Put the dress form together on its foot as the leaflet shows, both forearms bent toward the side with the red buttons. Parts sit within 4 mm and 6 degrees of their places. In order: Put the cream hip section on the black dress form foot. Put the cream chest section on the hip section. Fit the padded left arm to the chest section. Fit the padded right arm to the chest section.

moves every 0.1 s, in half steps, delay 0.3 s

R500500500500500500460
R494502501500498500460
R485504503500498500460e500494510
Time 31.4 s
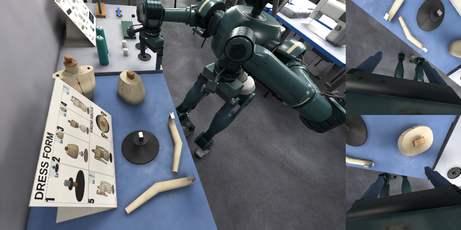C551 R494617414499600500437499577110e482593482 L548598340501600499437501578110e614570317

R472510503500496500464e498486522
R462514506500494500500e499480524
R454520507500492500500e499478530
R448524508500492500500e500476526
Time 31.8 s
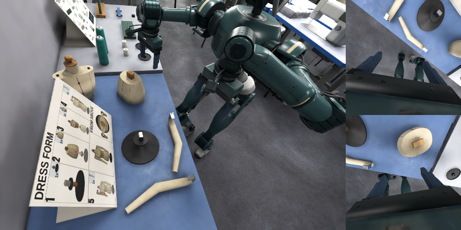C551 R490618415499600500435499576076e482591484 L548598340501600499437501578110e614570317

R447532509500492500500e501486521
R449536506500492500500e502500514
R455544506499492502500
R461550505499494502500
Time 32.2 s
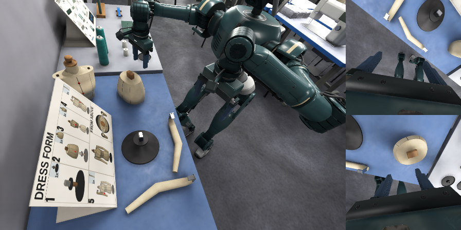C551 R479624417499600500430499572063e482587489 L548598340501600499437501578110e614570317

R471550505500496500500
R482546504
R490540503500498503500
R494532501
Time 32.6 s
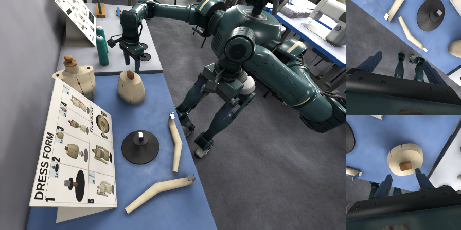C551 R472634418499600500427500569063e483590491 L548598340501600499437501578110e614570317

R497520500500500500500
hold
hold
R500502500500500500484
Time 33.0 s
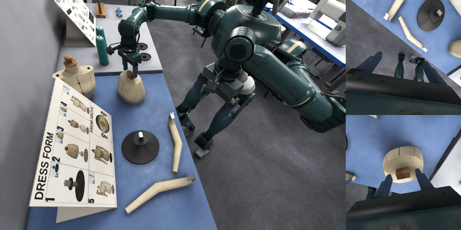C551 R470640418498600500427499568063e483593492 L548598340501600499437501578110e614570317

R500510500
R502520501
R503522500
R501518498
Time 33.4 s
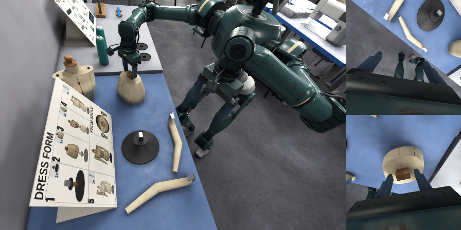C551 R470641418499600500427499568048e483593492 L548598340501600499437501578110e614570317

R500510497
R500504500
hold
hold
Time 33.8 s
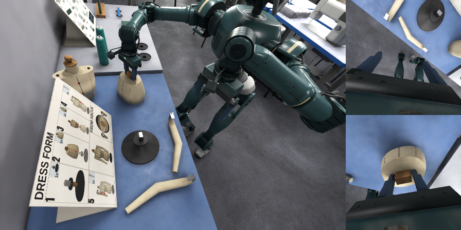C551 R471645418499600500427499568047e484595492 L548598340501600499437501578110e614570317

R500500500500500500460
R500500500500500500460
R500500500500500500460
R500500500500500500462
hold
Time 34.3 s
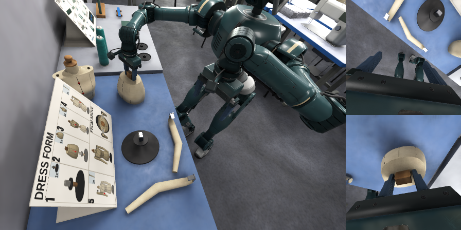C551 R471645418499600500427499568036e484595492 L548598340501600499437501578110e614570317

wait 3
R500496500 L500496500
R500488500e500486500 L500488500e500490500
R500474500e500472500 L500476500e500476500
R498458499e500460500 L500464500e500462500
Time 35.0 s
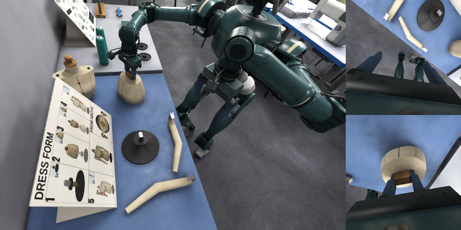C551 R471645418499600500427499568036e484595492 L548598340501600499437501578110e614570317

R500448500e500452500 L500454500e500454500
R500440500e500448500 L500444500e499450502
R500442500e500450500 L502444501e499450502
R500446500e500452500 L502448501e499452502
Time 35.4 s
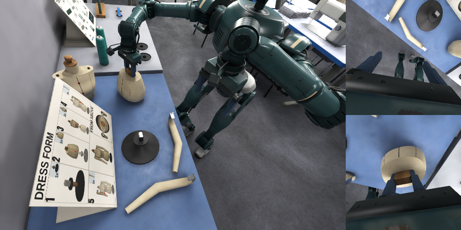C551 R471636418499600500427499568036e483587492 L547589340501600499437501578110e614562317

R500454500e500456500 L500456500e500458500
R500456500e500456500 L500456500e500458500
R500456500e500456500 L500458500e500456500
R500454500e500456500 L500456500e500456500
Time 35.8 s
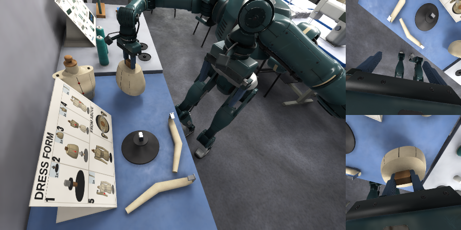C551 R471625418499600500427499568036e483577492 L548578340501600499437501578110e614552318

R500456500e500456500 L500460500e500458500
R500456500e500456500 L500458500e500458500
R500456500e500458500 L502458501e500458500
R500456500e500458500 L502458501e500458500
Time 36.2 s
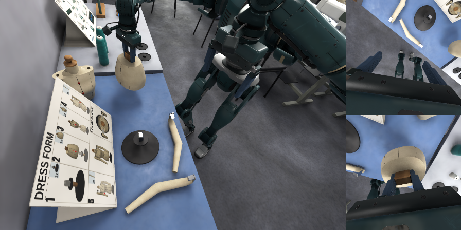C551 R471615418499600500427499568036e483567492 L547569340501600499437501578110e614542318

R501462498e500460500 L500466500e501462498
R501472498e500466500 L500476500e501466498
Re500480500 L500488500
hold
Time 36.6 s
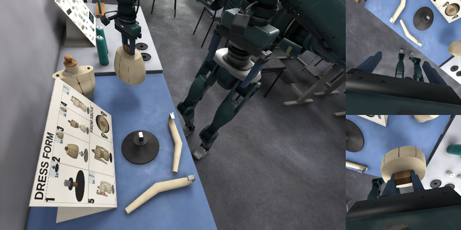C551 R471607418499600500427499568036e483558492 L547560340501600499437501578110e614534317

hold
hold
hold
hold
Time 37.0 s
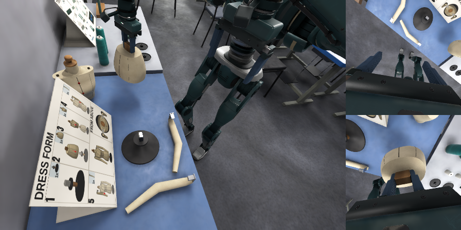C551 R471607418499600500427499568036e483556492 L547560340501600499437501578110e614531317

R500496500 B505502500
B513505500
B518507500
B513505500
hold
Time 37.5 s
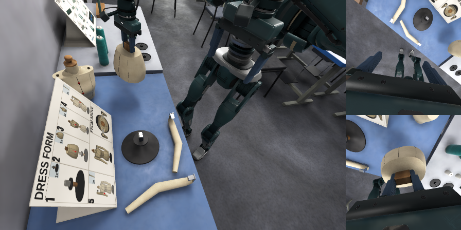C551 R470606416499600500427499568036e482556490 L547559338501600499437501578110e613531315

B500500500
B501500500
B502501500
B504502500
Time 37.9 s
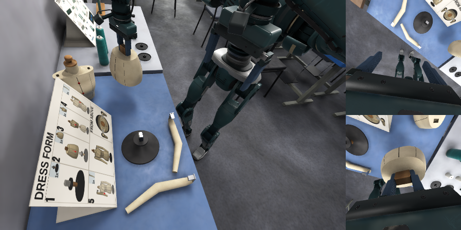C551 R468606413499600500427499568036e480556486 L545559335501600499437501578110e611531312

B505502500
B505502500
B506502500
B507502500
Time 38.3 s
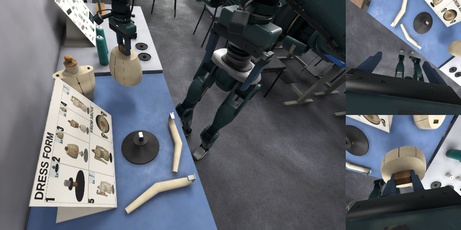C551 R467606411499600500427499568036e480556485 L544559333501600499437501578110e610531311

B507503500
B507503500
B508503500
B509504500
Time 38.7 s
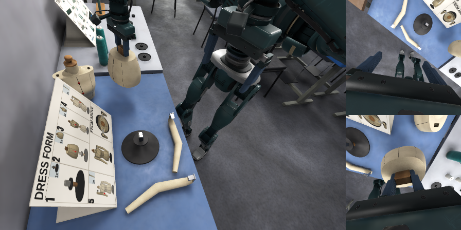C551 R465606408499600500427499568036e478556483 L542559330501600499437501578110e608531308

B510504500
L501500498 B510504501
B510504501
B510504500
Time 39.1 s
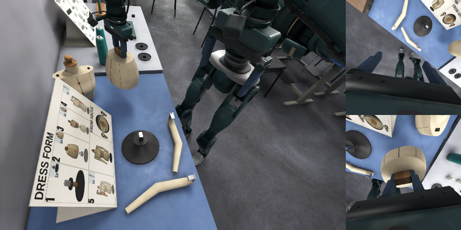C551 R463606404499600500427499568036e476556479 L540559326501600499437501578110e607531304

B510504500
B510504500
B510503500
B510503500
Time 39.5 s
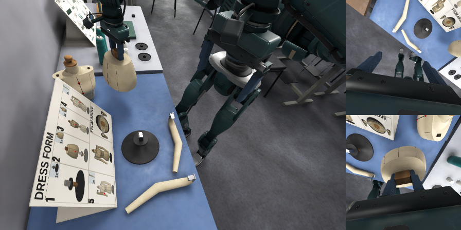C551 R461606400499600500427499568036e474556475 L538559322501600499437501578110e605531300

B509504500
B509504500
B509504500
B509503500
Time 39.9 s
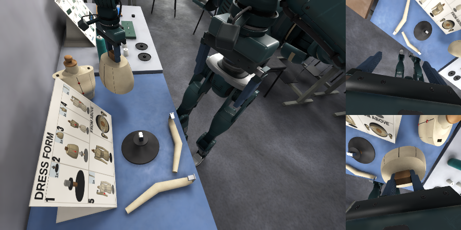C551 R458606396499600500427499568036e471556471 L535559318501600499437501578110e602531296

B508503500
B508503500
B507503500
B506502500
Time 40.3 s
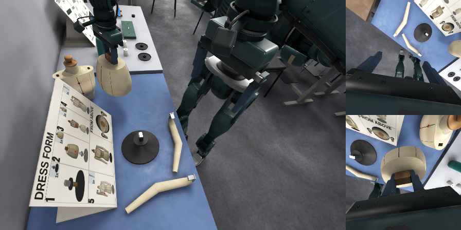C551 R457606393499600500427499568036e469556467 L534559315501600499437501578110e600531293

B505502500
B505502500
B504502500
B503501500
